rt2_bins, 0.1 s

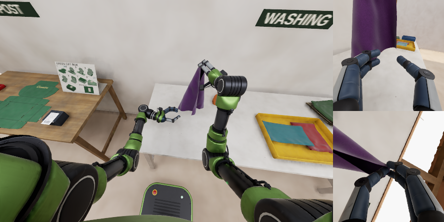R 675 -95 541, 86 50 4, -31 48 82, 0, tips 0 -6 146, 12 4 147, -12 3 147. L 593 5 216, 36 -93 0, -93 -36 0, 36, tips 0 27 145, 12 -26 146, -12 -26 146. Base. Head 8 52. Camera 109 11 861, 61 9 -79, 14 -99 0

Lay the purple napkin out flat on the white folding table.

0 128 128 128 128 128 128 254 128 128 128 128 128 128 128 128 128 128 121 128 128 128 123 188 128 125 128 128 130 128 128 130 128 128 128 128 128 128
